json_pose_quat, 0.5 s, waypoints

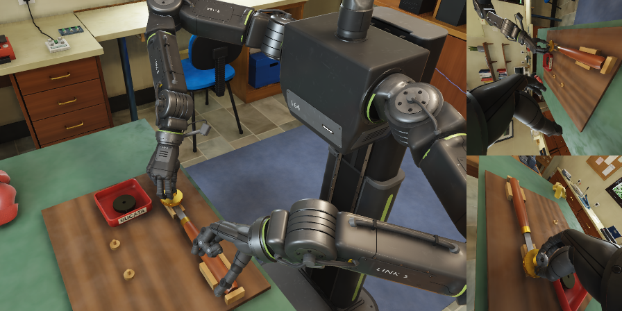R 451 -102 62, -2 -1 -100, 72 70 -2, 20, tips 11 24 104, 20 57 105, 5 56 104, -8 35 48, -18 34 43. L 513 218 182, 68 -6 -73, 10 100 0, 70, tips 13 2 105, 20 -80 105, 5 -80 105, -8 -34 56, -18 -33 50. Base. Camera 684 566 723, -41 -67 -62, -86 51 1
{"right": {"position": [0.451, -0.102, 0.062], "rotation": [0.007, -0.389, -0.921, 0.007], "gripper": 0.020, "thumb": [0.011, 0.024, 0.104], "index": [0.020, 0.057, 0.105], "middle": [0.005, 0.056, 0.104], "ring": [-0.008, 0.035, 0.048], "little": [-0.018, 0.034, 0.043]}, "left": {"position": [0.513, 0.218, 0.182], "rotation": [0.365, 0.045, 0.930, -0.017], "gripper": 0.070, "thumb": [0.013, 0.002, 0.105], "index": [0.020, -0.080, 0.105], "middle": [0.005, -0.080, 0.105], "ring": [-0.008, -0.034, 0.056], "little": [-0.018, -0.033, 0.050]}, "base": [0.000, 0.000, 0.000]}

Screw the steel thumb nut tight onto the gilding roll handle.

{"right": {"position": [0.452, -0.099, 0.062], "rotation": [0.011, -0.765, -0.643, 0.002], "gripper": 0.005, "thumb": [0.015, 0.036, 0.101], "index": [0.019, 0.050, 0.103], "middle": [0.005, 0.051, 0.103], "ring": [-0.008, 0.035, 0.047]}, "left": {"position": [0.513, 0.220, 0.182], "rotation": [0.363, 0.044, 0.930, -0.018], "index": [0.020, -0.079, 0.105], "middle": [0.005, -0.081, 0.105], "little": [-0.017, -0.033, 0.051]}}
